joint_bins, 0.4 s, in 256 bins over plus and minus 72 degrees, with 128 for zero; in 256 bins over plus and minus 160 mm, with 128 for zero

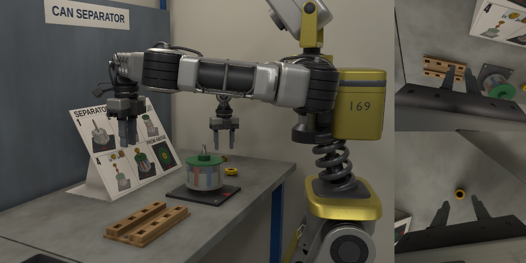R joints 84 93 -102 97 -92 73 -112, 329 -518 884, -1 1 -100, -90 -44 0, 52. L joints 97 15 -93 72 97 -91 -140, 514 49 1017, 0 0 -100, -29 -96 0, 24. Torso joints 431. Base. Camera 114 1056 1248, 20 -96 -19, -98 -20 0

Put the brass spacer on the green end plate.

126 127 126 126 128 124 127 120 128 128 128 128 128 128 128 56 128 128 128 128
